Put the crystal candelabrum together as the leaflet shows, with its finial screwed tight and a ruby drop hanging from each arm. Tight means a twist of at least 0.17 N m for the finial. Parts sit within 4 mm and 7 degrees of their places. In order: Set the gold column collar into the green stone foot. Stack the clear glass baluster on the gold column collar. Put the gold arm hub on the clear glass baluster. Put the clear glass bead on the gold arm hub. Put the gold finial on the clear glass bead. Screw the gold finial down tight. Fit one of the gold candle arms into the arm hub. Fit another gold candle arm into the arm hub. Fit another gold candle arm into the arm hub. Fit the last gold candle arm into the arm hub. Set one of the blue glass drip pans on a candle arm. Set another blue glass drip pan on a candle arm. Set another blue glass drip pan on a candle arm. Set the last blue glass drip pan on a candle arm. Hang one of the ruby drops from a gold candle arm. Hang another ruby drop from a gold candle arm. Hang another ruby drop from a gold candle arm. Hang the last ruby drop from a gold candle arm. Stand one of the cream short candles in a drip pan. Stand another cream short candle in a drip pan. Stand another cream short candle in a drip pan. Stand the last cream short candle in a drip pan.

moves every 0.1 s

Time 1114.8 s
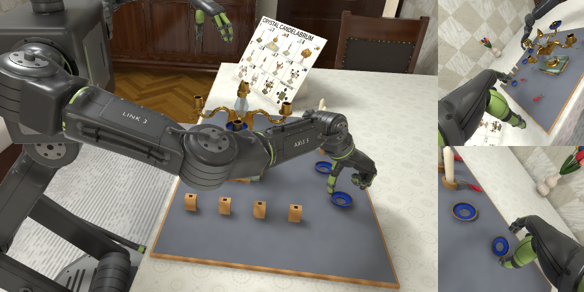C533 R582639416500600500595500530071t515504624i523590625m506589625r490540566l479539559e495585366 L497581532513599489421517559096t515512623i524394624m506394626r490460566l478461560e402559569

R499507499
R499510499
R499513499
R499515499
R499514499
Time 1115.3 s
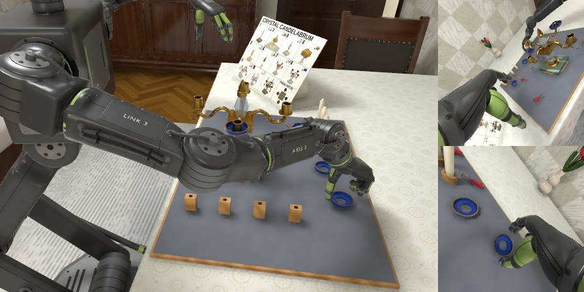C533 R582645415499600500595501530071t515504624i523590625m506589625r490540566l479539559e494588368 L497581532513599489421517559096t515512623i524394624m506394626r490460566l478461560e402559569

R499512499
R499508499
R500505500
hold
R499501499
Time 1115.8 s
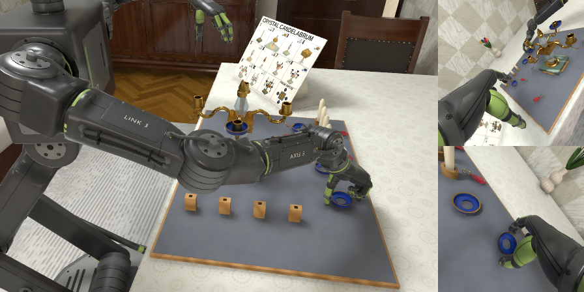C533 R582649416499600500595501530071t515504624i523590625m506589625r490540566l479539559e494590369 L497581532513599489421517559096t515512623i524394624m506394626r490460566l478461560e402559569

hold
hold
R500501499t500505500i500495500m500495500
hold
Rt500505500i500495500m500495500
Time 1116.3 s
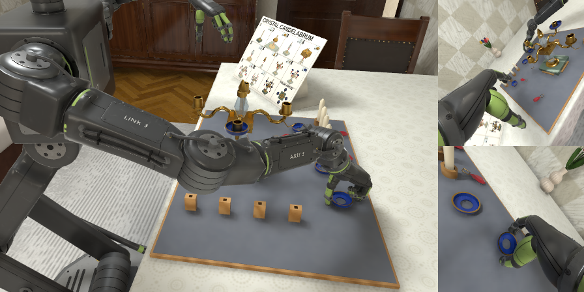C533 R582649416500600500595500530064t515507624i523586625m506586625r490540566l479539559e494590369 L497581532513599489421517559096t515512623i524394624m506394626r490460566l478461560e402559569

Rt500504500i500495500m500495500
Rt500504500i500495500m500495500
Rt500504500i500495500m500495500
Rt500504500i500495500m500495500
Rt500499500i501500500m500495500
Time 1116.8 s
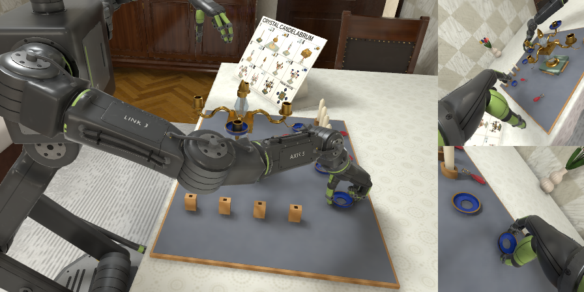C533 R582649416500600500595500530052t515512625i523579625m506578625r490540566l479539559e494590369 L497581532513599489421517559096t515512623i524394624m506394626r490460566l478461560e402559569

Rt500501500i500499500m501500500
Rt500507500i500497500m500499500r500500499
Rt500514499i499494499m500496499r500500497l500501498
Rt501516498i499493499m499494498l501500497
Rt501514498r500500497l501500497
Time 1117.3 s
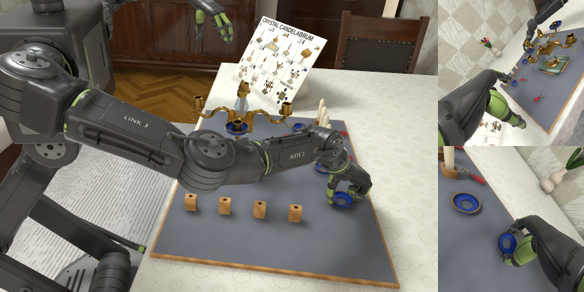C533 R582649416500600500595500530050t515514624i523578625m506578625r490540563l479539557e494590369 L497581532513599489421517559096t515512623i524394624m506394626r490460566l478461560e402559569

Rt501515498i500491499m500492498r500500497l501501498
Rm500492499l500500498
Rr500500497l500500498
hold
Rr500501497l500501498
hold
